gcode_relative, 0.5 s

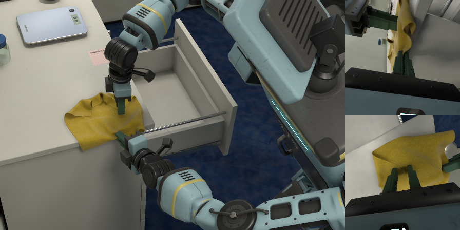R 424 -455 835, 1 0 -100, 18 98 0, 24. L 459 -353 819, 21 -95 -21, -4 20 -98, 2. Camera 813 730 2064, -30 -64 -71, -93 37 6

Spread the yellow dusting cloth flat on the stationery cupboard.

T1 G91 G1 X0.1 Y0.3 Z-1.5 A0.0 B0.0 C0.0 S21.1
T2 G91 G1 X0.0 Y0.0 Z0.0 A0.0 B0.0 C0.0 S0.0
